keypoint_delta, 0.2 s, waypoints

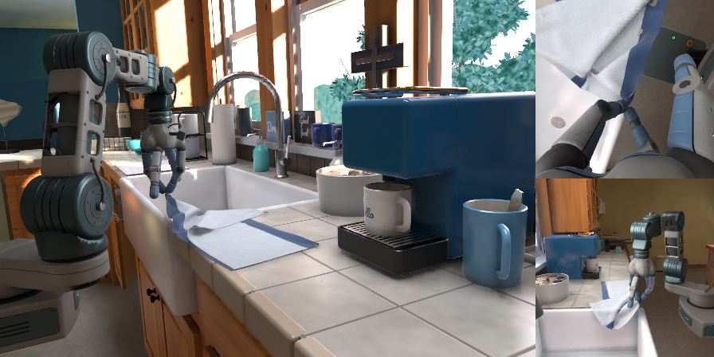R -267 198 1105, 0 100 0, -100 0 5, 0, tips 0 -6 159, 107 0 151, 0 11 160, -107 0 151. Camera 285, -1 17 99, 100 5 0

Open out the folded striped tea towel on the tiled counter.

R472531500497501502497500497t500508496i500500500m500488494r499500500
